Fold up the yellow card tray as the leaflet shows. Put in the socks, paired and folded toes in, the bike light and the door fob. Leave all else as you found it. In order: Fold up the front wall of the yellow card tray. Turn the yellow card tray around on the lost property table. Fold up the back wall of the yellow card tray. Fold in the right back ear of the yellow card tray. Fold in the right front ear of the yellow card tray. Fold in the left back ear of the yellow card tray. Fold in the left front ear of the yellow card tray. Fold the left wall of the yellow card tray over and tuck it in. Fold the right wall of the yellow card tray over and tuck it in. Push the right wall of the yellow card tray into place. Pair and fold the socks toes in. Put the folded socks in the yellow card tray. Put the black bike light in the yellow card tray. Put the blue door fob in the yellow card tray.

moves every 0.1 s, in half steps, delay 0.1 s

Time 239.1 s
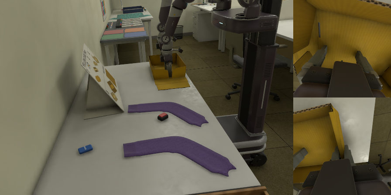C527 R522632655501600498492502600017e547510660 L526639604500600500492500600094e558522595

R498500502
hold
R498500502506500500515
R498500502506500500510
hold
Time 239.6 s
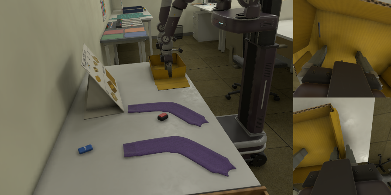C527 R522632655501600499492501600032e547510659 L526639604500600500492500600094e558522595

hold
hold
hold
R500500500502500500505
hold
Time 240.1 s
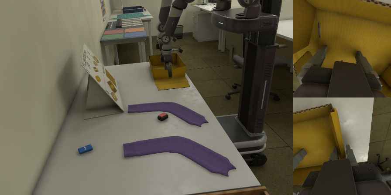C527 R522632655501600501492499600027e547510658 L526639604500600500492500600094e558522595

R500500500500500500500
R500500496
R500502494
R502512494
R502522494500500500497
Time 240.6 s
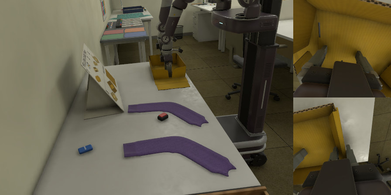C527 R522632654501600501492500600027e547511658 L526639604500600500492500600094e558522595

R502528494500500500503
R502528496500500500490
R500522496500500500495
hold
hold
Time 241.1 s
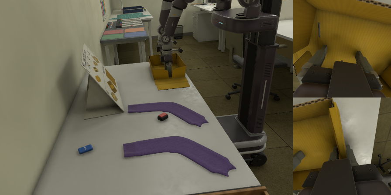C527 R522637654501600500492500600027e546515658 L526639604500600500492500600094e558522595

hold
hold
hold
R500504504506500500490
R502504510510502502490
R500504512508502502490
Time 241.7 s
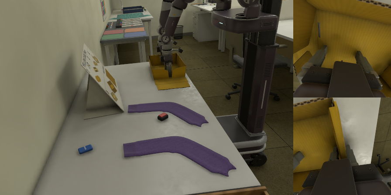C527 R522637654500600502492498600023e546515657 L526639604500600500492500600094e558522595

R500504510508500500490
R500504508506500500490
R500504506506500500491
R500504504506500500492
R500504504506500500492
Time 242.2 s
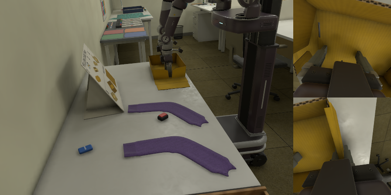C527 R522637655499600503492497600015e546515658 L526639604500600500492500600094e558522595

R500504504506500500493
R500504504506500500493
hold
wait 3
R500508502
R500516502
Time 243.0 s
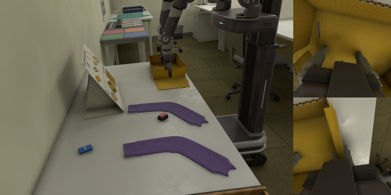C527 R522637656499600503492497600014e546515658 L526639604500600500493500600094e558522595

R500520504
hold
L504526500
hold
R500520504
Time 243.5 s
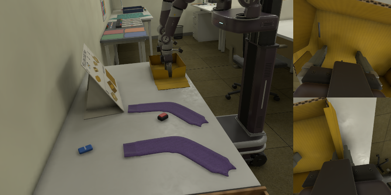C527 R522637656499600503492497600014e546515658 L526639604500600500493500600094e558522595

hold
hold
hold
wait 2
R498504500502500500515
R498506502504500500516
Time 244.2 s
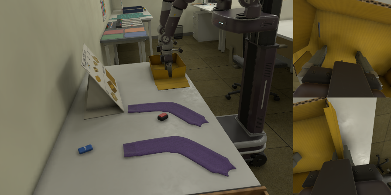C527 R522637656500600502492498600027e546515658 L526639604500600500493500600094e558522595

R496502502504500500500
R498498500500500500500
L504524500
R498494500
R498476500
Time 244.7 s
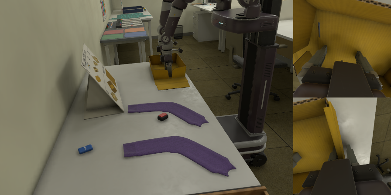C527 R522637656499600503492497600030e546515658 L526639604500600500493500600094e558522595

R500456498
R500442498
R502436498
R500438498
R498448498
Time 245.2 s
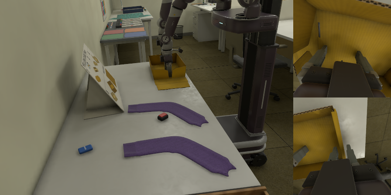C527 R522623655499600503492497600030e550502658 L526639604500600500493500600094e558522595

R498470498
R498488500
R498498500
R498500500
hold
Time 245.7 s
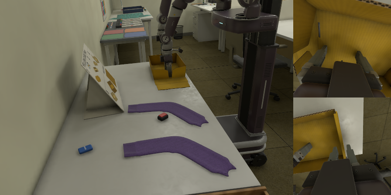C527 R522618655499600503492497600030e552498658 L526639604500600500493500600094e558522595

R498500500500500498470
hold
hold
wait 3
R500508500
R500518502
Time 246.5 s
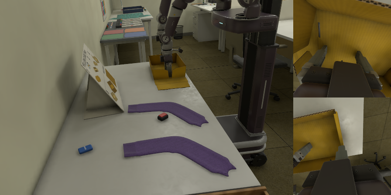C527 R522618655500600503492497600000e551499658 L526639604500600500493500600094e558522595

R498524502
R498520502
R498518502
R498520502
hold
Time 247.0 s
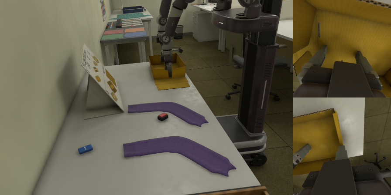C527 R522621655500600503492497600000e550501658 L526639604500600500493500600094e558522595

hold
L504526500
hold
hold
hold
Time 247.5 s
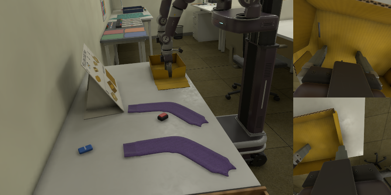C527 R522621655500600503492497600000e550501658 L526639604500600500493500600094e558522595

hold
R496506502498502500500 L504510498
R494492500494502500530 L504492498500498498496
R494486500 L504470500
R502486500 L504450500500500500500
